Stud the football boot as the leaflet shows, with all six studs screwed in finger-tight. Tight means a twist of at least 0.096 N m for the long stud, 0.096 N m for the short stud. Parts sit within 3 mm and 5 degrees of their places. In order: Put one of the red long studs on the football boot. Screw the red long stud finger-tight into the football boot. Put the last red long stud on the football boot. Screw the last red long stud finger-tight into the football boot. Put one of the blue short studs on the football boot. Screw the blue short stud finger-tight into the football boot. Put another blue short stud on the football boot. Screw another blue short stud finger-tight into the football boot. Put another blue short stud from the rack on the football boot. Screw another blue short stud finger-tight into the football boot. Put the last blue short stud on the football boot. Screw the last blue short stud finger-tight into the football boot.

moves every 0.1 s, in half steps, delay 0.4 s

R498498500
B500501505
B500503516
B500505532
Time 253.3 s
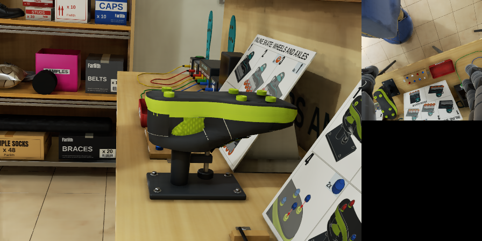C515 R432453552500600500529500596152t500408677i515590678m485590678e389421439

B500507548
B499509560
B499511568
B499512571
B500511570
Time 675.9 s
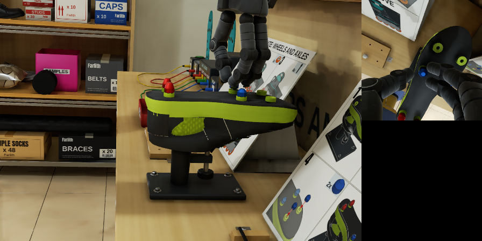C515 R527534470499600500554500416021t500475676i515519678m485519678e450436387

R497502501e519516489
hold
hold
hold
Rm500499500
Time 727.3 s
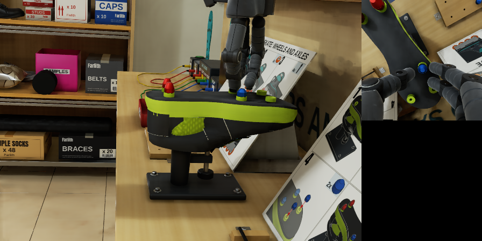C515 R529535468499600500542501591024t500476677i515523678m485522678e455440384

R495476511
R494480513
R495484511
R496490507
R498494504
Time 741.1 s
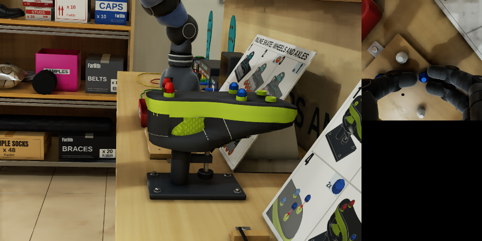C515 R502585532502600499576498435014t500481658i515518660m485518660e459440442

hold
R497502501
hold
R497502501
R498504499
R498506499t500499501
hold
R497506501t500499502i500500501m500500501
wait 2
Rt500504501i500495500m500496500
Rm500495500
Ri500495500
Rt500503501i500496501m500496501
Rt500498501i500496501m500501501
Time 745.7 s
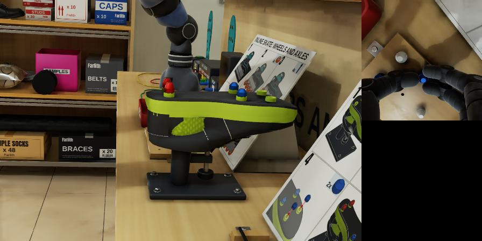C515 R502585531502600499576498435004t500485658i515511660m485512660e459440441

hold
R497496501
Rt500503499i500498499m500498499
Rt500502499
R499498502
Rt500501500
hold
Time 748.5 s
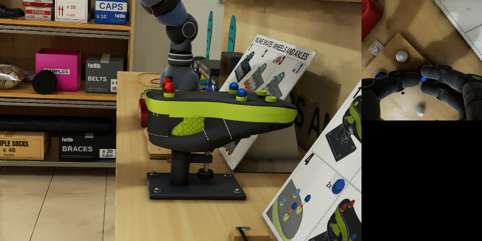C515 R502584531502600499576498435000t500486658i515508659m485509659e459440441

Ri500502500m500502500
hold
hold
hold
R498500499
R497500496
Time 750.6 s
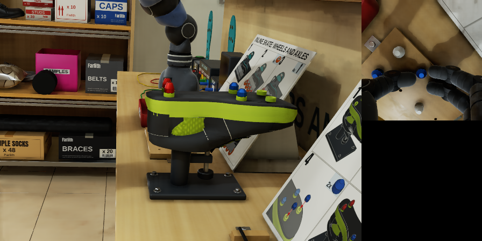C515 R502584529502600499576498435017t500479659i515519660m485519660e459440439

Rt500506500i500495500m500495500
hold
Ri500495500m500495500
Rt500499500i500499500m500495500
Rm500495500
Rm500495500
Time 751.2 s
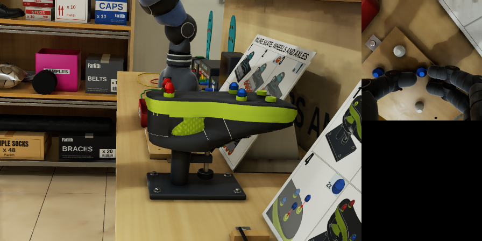C515 R502584529502600499576498435013t500482659i515517660m485517660e459440439

Rm500495500
Rt500502499i500498499m500500499
Rt500504498i500497499m500499499
Rt500505497i500496498m500499498
Rt500505498
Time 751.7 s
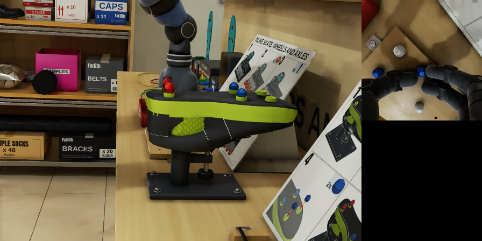C515 R502584529502600499576498435008t500482659i515516660m485510660e459440439

Ri500495498
Rm500499500
hold
hold
R499498502
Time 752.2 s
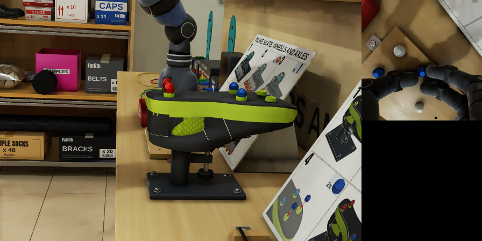C515 R502584529502600499576498435006t500484658i515516660m485508658e459440439

R499496502
R499494502
R499494502
R499494502
R496494503
R496494503
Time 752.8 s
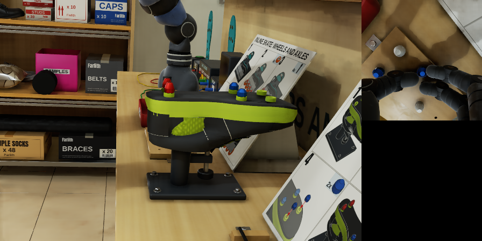C515 R502584529502600499576498435005t500484659i515516661m485507658e459440439

R497494501
hold
R499494502
hold
hold
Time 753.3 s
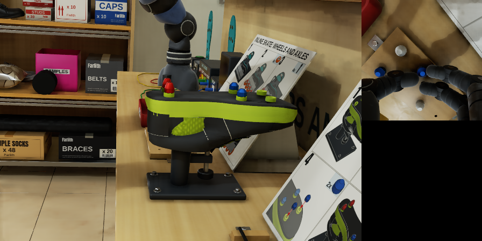C515 R502583529502600499576498435005t500484659i515516661m485507658e458439439

R497498501
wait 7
Ri500493497
hold
hold
hold
hold
hold
hold
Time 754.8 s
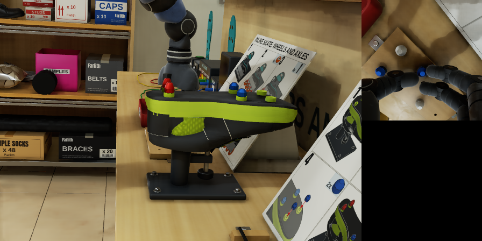C515 R502582529502600499576498435005t500484659i515516661m485507658e458439439

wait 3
R499494502
R499492502
R499488502
R497486501
R497480501
R499476502498502499500
R499470502
R497466501e500498487
R498462499500502500500e512504475
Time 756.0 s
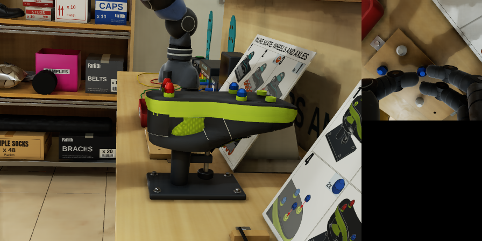C515 R502580529502600499576498435005t500484659i515516661m485507658e457438438

R501460498500504500500
R501456498
R499452497500502500500
R501450494500502500500
R504450491498504499500
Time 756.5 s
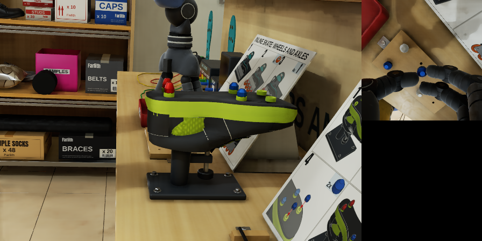C515 R502572529502600499575498434005t500484659i515516661m485507658e456437435

R505446489498504499500e491494482
R508444488500504500500e504502473
R511446483500504500500
R512446481498504499500
R508442479498504499500e486490484
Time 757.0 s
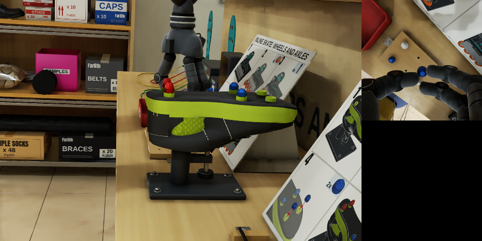C515 R503560527502600499573498432005t500484659i515516661m485507658e451433431

R511442474498504499500e503500472
R514446467500504500500
R517450466498504499500
R517450462498504499500e497498474
R519452458498504499500
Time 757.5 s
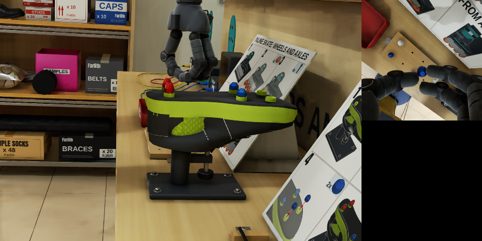C515 R506546523503600499571497430005t500484659i515516661m485507658e448431424

R524456452498504499500e504502469
R522458451498504499500e511508470
R525464450498504499500
R529468450498506499500
R529472450
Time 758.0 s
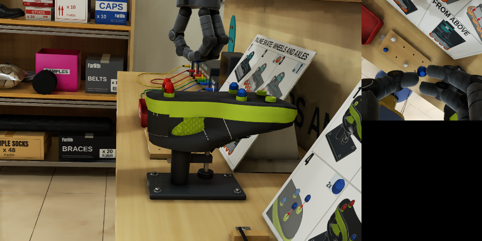C515 R511533512503600499568497427005t500484659i515516661m485507658e447430415

R527478446498504499500
R529482443498504499500
R529484443500504500500
R528486445500504500500
R525488445498504499500
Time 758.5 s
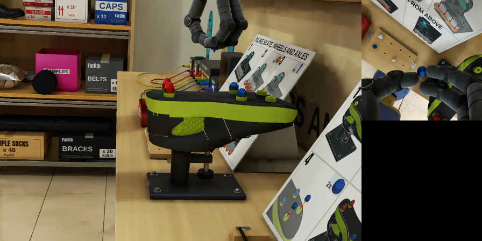C515 R518524498504600499565497424005t500484659i515516661m485507658e446430408

R524494447498504499500
R526498448498504499500
R527502451498504499500
R526502453498504499500
R523506453498504499500
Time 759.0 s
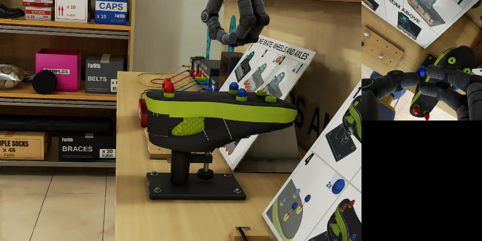C515 R526520483503600499563497422005t500484659i515516661m485507658e444429401

R521508454499504497500
R519510458
R516510463500502500500
R516514468500504500500
R516516472
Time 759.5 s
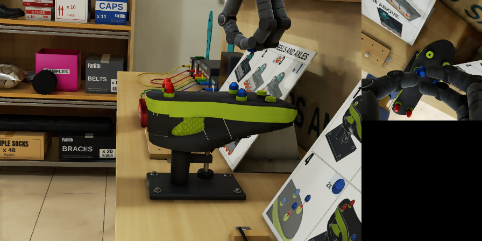C515 R534521469503600498560497420005t500484659i515516661m485507658e444431395

R512518475498502499500
R510518480498502499500
R505518485
R503518490501502498500e521520475
R501516494e527524473
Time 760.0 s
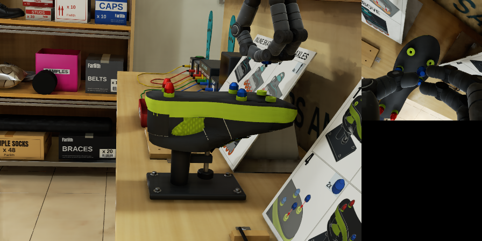C515 R539526459504600499557497418005t500484659i515516661m485507658e446433389

R502514496e526522479
R500508500t500504499i500493496
R496504503
hold
hold
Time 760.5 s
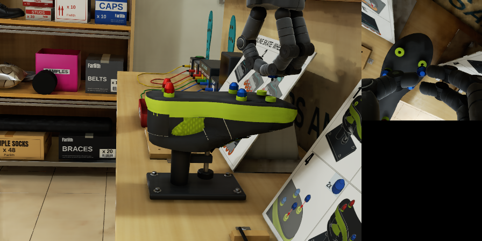C515 R541531455504600499556496417005t500484659i515516661m485507658e450437384

hold
R499498502
hold
hold
R497498501499502502500
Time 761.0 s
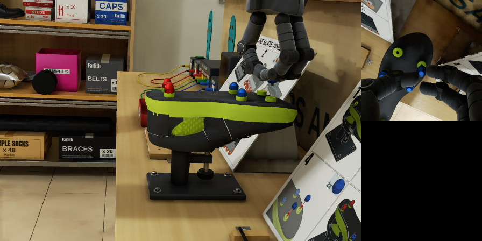C515 R541533455505600499556496417005t500484660i515515660m485507658e451438382

R497500501501502503500
R498504504503500504500
R497506501502500505500
R497506501504500506500
R499508502504500506500
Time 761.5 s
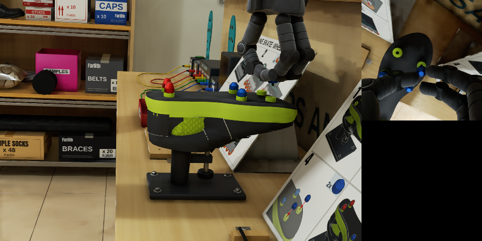C515 R541533455504600499556497417005t500484660i515515660m485507658e451438383

R500508500504500506500
R500506500504500506500
R500504500504500506500
R497504501
R496504503501500503500
